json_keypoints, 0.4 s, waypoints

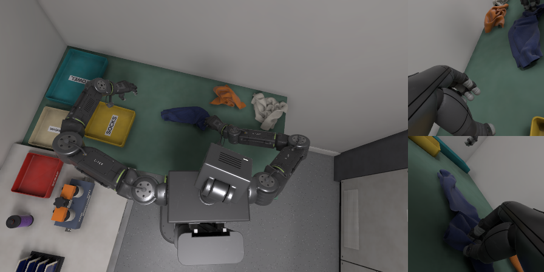R 451 -53 21, 27 28 -92, 65 66 39, 2, tips 13 30 105, 19 45 106, 4 44 107, -11 39 103, -23 40 92. L 553 347 132, 5 -7 -100, -54 84 -9, 45, tips 13 -10 104, 18 -68 105, 3 -68 105, -10 -68 102, -23 -70 92. Base. Camera 6 103 1213, 30 -11 -95, -2 -99 11
{"right": {"points": [418.5, -85.8, 131.8, 444.0, -59.8, 17.0, 458.2, -45.4, 25.4], "thumb": [13.0, 29.8, 105.5], "index": [19.1, 45.0, 106.3], "middle": [3.9, 43.7, 106.9], "ring": [-10.9, 39.1, 102.9], "little": [-23.4, 40.2, 92.0]}, "left": {"points": [547.4, 355.9, 251.7, 535.5, 374.4, 129.2, 570.5, 319.5, 135.0], "thumb": [12.8, -10.1, 104.4], "index": [17.9, -68.3, 105.2], "middle": [3.2, -68.0, 105.0], "ring": [-10.3, -68.2, 102.2], "little": [-22.8, -70.2, 92.0]}, "base": [0.0, 0.0, 0.000]}

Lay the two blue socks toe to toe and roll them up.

{"right": {"points": [418.9, -85.6, 133.1, 441.5, -62.8, 17.1, 454.7, -49.4, 24.0], "thumb": [14.6, 50.7, 97.9], "index": [17.1, 34.0, 102.1], "middle": [4.1, 36.1, 103.2], "ring": [-10.6, 38.8, 102.3], "little": [-23.3, 40.4, 91.9]}, "left": {"points": [547.4, 355.8, 251.8, 535.6, 374.3, 129.4, 570.5, 319.4, 135.1], "thumb": [12.9, -10.3, 104.2], "index": [17.5, -69.1, 105.2], "middle": [3.2, -68.2, 105.0], "ring": [-10.3, -68.2, 102.0], "little": [-22.8, -70.3, 91.9]}}
